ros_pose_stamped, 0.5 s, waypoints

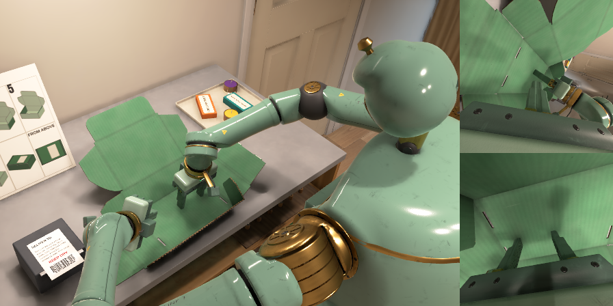R 509 66 16, 15 1 -99, -3 100 0, 59. L 474 218 94, 36 -74 -58, 25 -52 82, 0. Base. Camera -131 626 954, 50 -55 -67, -68 -73 8
right_pose: {position: {x: 0.5089, y: 0.0660, z: 0.0162}, orientation: {x: -0.016, y: 0.997, z: 0.002, w: 0.073}}
right_gripper: {position: 0.0589}
left_pose: {position: {x: 0.4735, y: 0.2182, z: 0.0939}, orientation: {x: 0.866, y: 0.196, z: 0.103, w: 0.449}}
left_gripper: {position: 0.0000}
base: {forward: 0.0000, left: 0.0000, turn_left: 0.000}

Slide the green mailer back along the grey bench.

right_pose: {position: {x: 0.4591, y: 0.0070, z: 0.0070}, orientation: {x: -0.015, y: 0.998, z: -0.001, w: 0.067}}
right_gripper: {position: 0.0598}
left_pose: {position: {x: 0.4736, y: 0.2173, z: 0.0944}, orientation: {x: 0.866, y: 0.196, z: 0.104, w: 0.448}}
base: {forward: -0.0002, left: -0.0002, turn_left: -0.001}
